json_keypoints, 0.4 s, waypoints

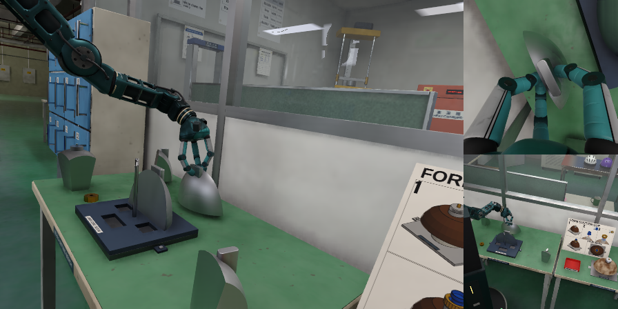R 392 -474 121, -16 -31 -94, 10 94 -33, 13, tips 0 -7 152, 27 15 152, -6 4 153. Base. Camera -447 -681 334, 97 14 -18, 16 -98 11
{"arm": {"points": [411.7, -436.5, 233.9, 390.6, -489.4, 126.9, 394.0, -458.3, 116.0], "thumb": [0.0, -6.6, 152.4], "index": [26.6, 15.4, 152.0], "middle": [-6.2, 3.6, 153.2]}, "base": [0.0, 0.0, 0.000]}

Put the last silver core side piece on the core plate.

{"arm": {"points": [410.3, -436.6, 240.5, 390.2, -491.8, 134.2, 394.2, -456.4, 121.8], "thumb": [0.0, 15.9, 135.9], "index": [-4.5, -2.5, 134.7], "middle": [25.2, -14.7, 125.6]}, "base": [0.3, 0.0, 0.000]}
